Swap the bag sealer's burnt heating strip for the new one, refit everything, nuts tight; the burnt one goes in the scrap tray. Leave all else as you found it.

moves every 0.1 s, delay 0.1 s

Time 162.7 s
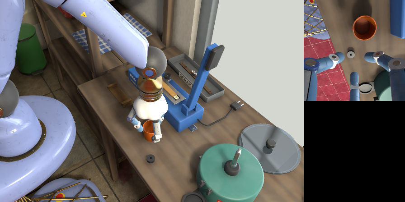C547 R501663367500600501600500493043t500470647i526515646m475515646e439546372

R500537488499464500500
R500535498499471500500
R500527500500477499500
R499521501500483499500
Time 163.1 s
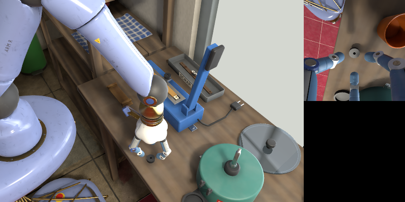C547 R501677361499600500590500543043t500470647i526515646m475515646e449551366

R499516501500487500500
R500508500500493500500
R500502500
hold
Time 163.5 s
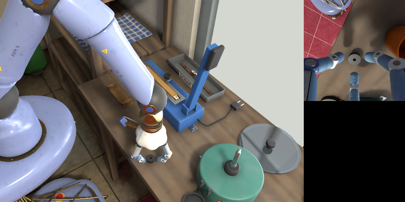C547 R501683361500600500582500557043t500470647i526515646m475515646e454554365

hold
R500507500t500503500i499499500m502499500
R499514500t500508500i494496500m507496500
R500511500t500512500i491495500m510494500
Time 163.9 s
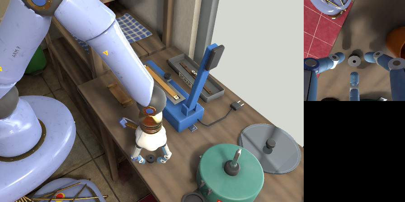C547 R501685361500600500583500556042t500472646i526515646m475514647e455555365

Rt500512500i490495500m510494500
Rt500505500i490495500m505497500
R500499500t500501500i496498500m501500500
R500496500t500504498i496497498m506497497
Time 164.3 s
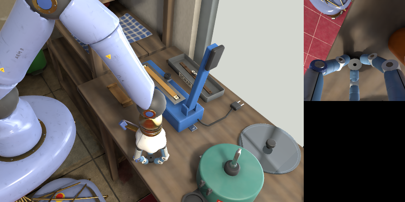C547 R501687361500600500583500556023t500481647i517510647m483510647e457556365

R500492500500498500500t500508496i493495495m511494494
R500486500500492500500t500509496i492495495
R500481500500486500500
R500476500500478500500
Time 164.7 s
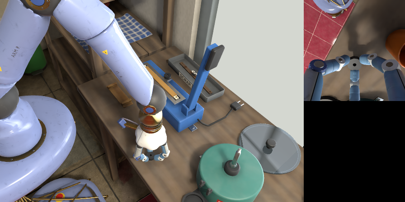C547 R501682361500600500578500563021t500482646i517510646m484510646e454554364

R500472500500470500500m508493496
R501465501500461500500t500509496i491494495m510492495
R501460504501455500500t500510495i489493494m511492494
R500467518501451500500t500511495i488493494m513491493
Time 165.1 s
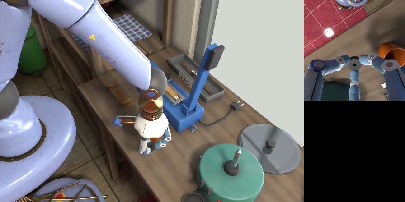C547 R501668361500600500537500593021t500482646i517510646m484509646e445549361

R500478533500449500500i489493494
R501489542500449500500
R501497545500449500500m512491493
R501500547501449500500
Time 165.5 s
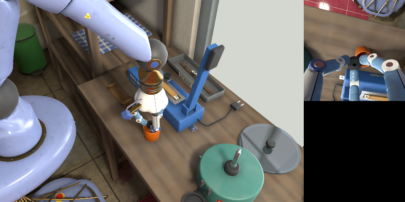C547 R501660376500600500462500592021t500482646i516510646m484509646e440546362

R500500547501449500500
R500500546501449499500
R500499546501449499500
R500499547501449500500
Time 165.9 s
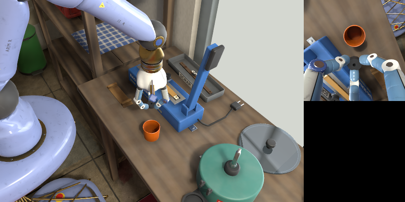C547 R501660396500600499407500538021t500482646i516510646m484509646e444548365

R500500546501450500500
R501500544502452500500
R501499541502455499500
R500499533501463499500
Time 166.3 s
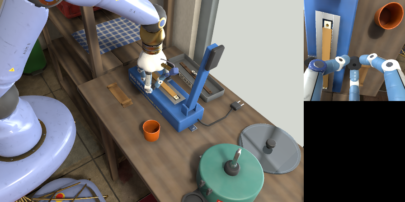C547 R501660416500600500407499464021t500482646i516510646m484509646e452553368

R500500526501471499500
R500500520501478500500e513510501
R500500516501483500500i490492494m511490494e513511497
R500499509501491499500e508507497
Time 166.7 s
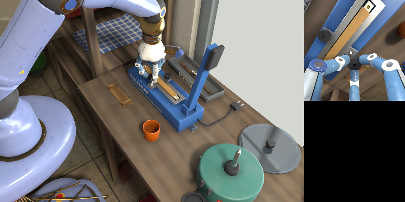C547 R501660428500600500430500429021t500482646i516510646m484509646e458557371

hold
R500500500500500500500
hold
hold
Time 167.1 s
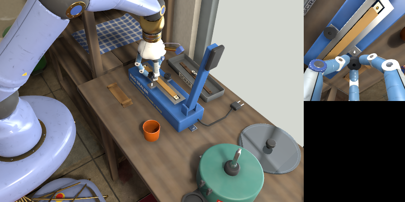C547 R501660429500600500434500425021t500482646i516509645m484508646e460559370

R499506499e505504497
R499512499e509508495
R500513500e509508497
R500512500e506506500
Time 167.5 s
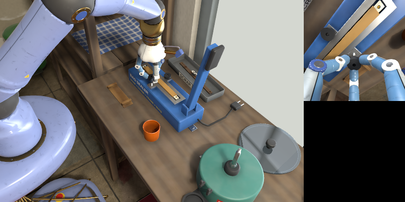C547 R501664429500600500434500425021t500482646i516509645m484508646e462561369

R500509500
R500506500i491492495m512491493
R500505500
R500505500
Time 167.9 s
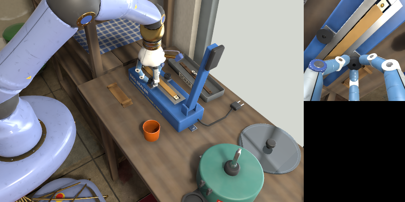C547 R501667429500600500434500425021t500482646i516509645m484508646e464563369

R500504500
R500504500
hold
hold
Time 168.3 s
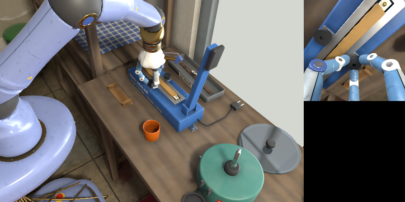C547 R501669429500600500434500425021t500482646i516509645m484508646e465564370

hold
R500500500500525501500
R500501500500550501500
R499501500499558501500
R499500500499558501500
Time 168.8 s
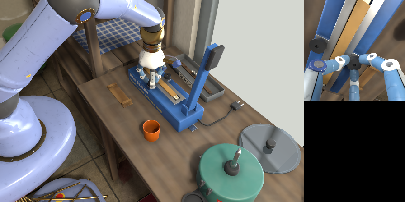C547 R501669429500600500411500455021t500482646i517509645m484509646e463562372

R500501500499559501500
R500501499499559501500
R500501499499559501500
R499501500499559501500
